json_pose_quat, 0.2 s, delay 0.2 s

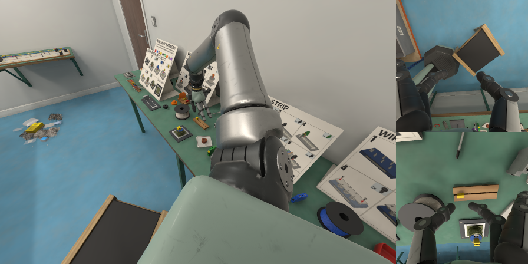R 428 -715 75, 0 0 -100, -90 43 0, 25, tips 0 -23 144, 23 101 130, 0 20 146, -23 103 129. L 454 149 214, 0 0 -100, 82 -57 0, 57, tips 0 38 145, 23 -102 130, 0 -36 146, -23 -99 133. Base. Head -63 43. Camera 92 -75 588, 33 -65 -69, -89 -46 0
{"right": {"position": [0.428, -0.715, 0.075], "rotation": [0.002, 0.535, -0.845, 0.000], "gripper": 0.025, "thumb": [0.000, -0.023, 0.144], "index": [0.023, 0.101, 0.130], "middle": [0.000, 0.020, 0.146], "ring": [-0.023, 0.103, 0.129]}, "left": {"position": [0.454, 0.149, 0.214], "rotation": [0.001, -0.886, -0.464, 0.000], "gripper": 0.057, "thumb": [0.000, 0.038, 0.145], "index": [0.023, -0.102, 0.130], "middle": [0.000, -0.036, 0.146], "ring": [-0.023, -0.099, 0.133]}, "base": [0.000, 0.000, 0.000], "head": [-1.094, 0.756]}

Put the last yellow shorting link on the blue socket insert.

{"right": {"position": [0.430, -0.717, 0.042], "gripper": 0.016, "thumb": [0.000, -0.020, 0.144], "index": [0.023, 0.102, 0.129], "middle": [0.000, 0.016, 0.146], "ring": [-0.023, 0.102, 0.130]}, "left": {"thumb": [0.000, 0.039, 0.144], "ring": [-0.023, -0.103, 0.129]}}
